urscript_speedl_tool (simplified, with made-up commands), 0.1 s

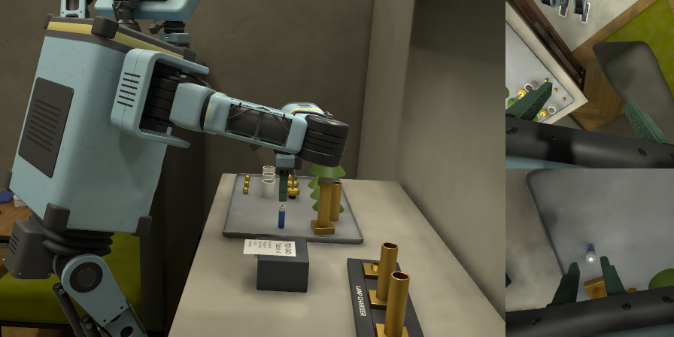R 100 460 1333, 0 100 -1, 4 1 100, 33. L -246 170 1667, 0 100 0, -64 0 77, 110. Base. Camera 1382, 1 28 96, 100 -4 0

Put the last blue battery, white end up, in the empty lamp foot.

right: speedl(in_tool([-0.001, 0.001, 0.027, 0.00, 0.00, 0.00]), a=5)
right: rq_move(180)
left: speedl(in_tool([0.000, 0.000, 0.000, 0.00, 0.00, 0.00]), a=5)
left: rq_move(0)
set_base([0.000, 0.000, 0.00])
